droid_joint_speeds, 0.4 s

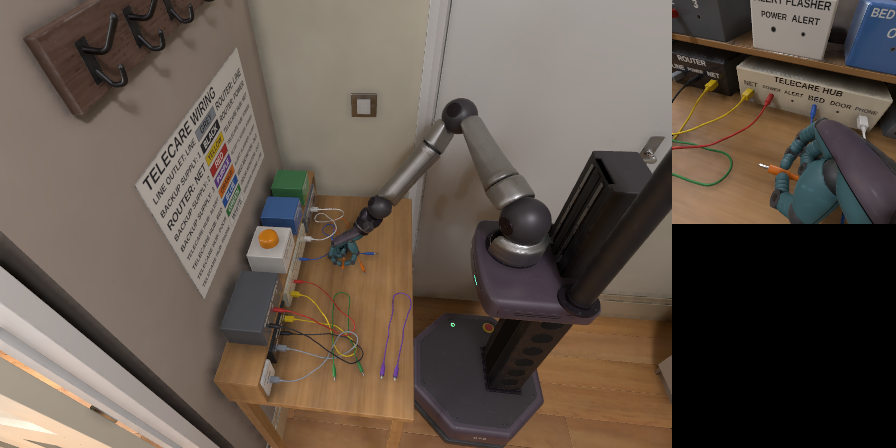R joints 64 72 49 106 28 1 -65, 537 -44 840, 0 51 -86, 100 -1 0, 0, tips 18 34 107, 19 54 108, 7 45 63, -10 42 57, -22 41 51. Torso joints 731. Base. Camera 394 685 1845, 14 -67 -73, -99 -13 -6

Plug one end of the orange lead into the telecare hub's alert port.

[0.09, 0.56, 0.49, 0.28, -0.09, -1.50, 0.38, 1.00, -0.001, 0.010, -0.004, 0.002, -0.008, -0.004, 0.000, 0.000, 0.000, 0.000, 0.000, 0.000, 0.000, 0.000, 0.000, 0.001, 0.000, 0.000, 0.000]
